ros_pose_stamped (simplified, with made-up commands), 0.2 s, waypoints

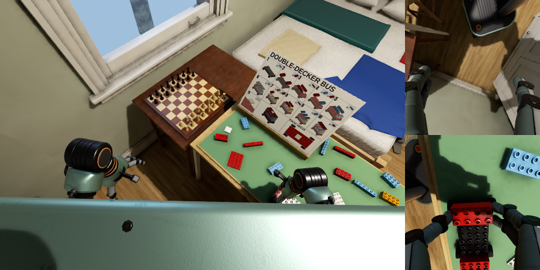R 261 -324 69, 1 -1 -100, 75 -67 1, 57, tips 0 -38 145, 12 36 146, -12 36 146. L 258 257 241, 0 0 -100, -93 36 0, 126, tips 0 75 145, 12 -74 147, -12 -74 147. Base. Camera 114 1 862, 46 1 -89, 2 -100 0
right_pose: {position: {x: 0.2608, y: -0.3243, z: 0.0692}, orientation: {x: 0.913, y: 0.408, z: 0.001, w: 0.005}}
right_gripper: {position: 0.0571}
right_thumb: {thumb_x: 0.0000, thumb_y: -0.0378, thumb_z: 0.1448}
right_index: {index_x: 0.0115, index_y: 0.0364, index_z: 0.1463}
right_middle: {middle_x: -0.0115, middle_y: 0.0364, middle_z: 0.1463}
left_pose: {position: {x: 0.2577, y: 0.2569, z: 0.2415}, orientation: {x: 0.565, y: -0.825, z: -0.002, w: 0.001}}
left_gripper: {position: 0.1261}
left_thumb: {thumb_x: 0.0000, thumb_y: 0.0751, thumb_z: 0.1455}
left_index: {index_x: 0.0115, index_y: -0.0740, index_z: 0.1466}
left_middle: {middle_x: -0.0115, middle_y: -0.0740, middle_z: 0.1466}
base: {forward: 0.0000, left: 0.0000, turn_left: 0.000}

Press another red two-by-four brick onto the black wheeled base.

right_pose: {position: {x: 0.2612, y: -0.3244, z: 0.0647}, orientation: {x: 0.913, y: 0.409, z: 0.002, w: 0.006}}
right_gripper: {position: 0.0420}
right_thumb: {thumb_x: 0.0000, thumb_y: -0.0067, thumb_z: 0.1353}
right_index: {index_x: 0.0115, index_y: 0.0095, index_z: 0.1394}
right_middle: {middle_x: -0.0115, middle_y: 0.0095, middle_z: 0.1394}
left_pose: {position: {x: 0.2576, y: 0.2570, z: 0.2415}, orientation: {x: 0.565, y: -0.825, z: -0.002, w: 0.001}}
base: {forward: 0.0001, left: 0.0000, turn_left: 0.000}
